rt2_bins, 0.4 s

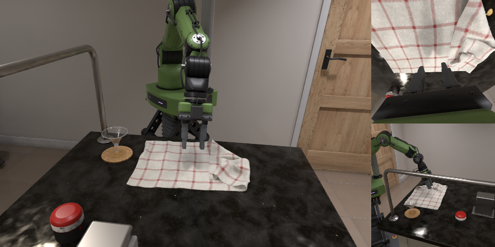R 281 495 979, 24 25 -94, -83 55 -7, 41. Camera 683 976 1340, -55 -72 -42, -79 61 1

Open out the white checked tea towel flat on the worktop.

0 111 186 126 146 127 146 135
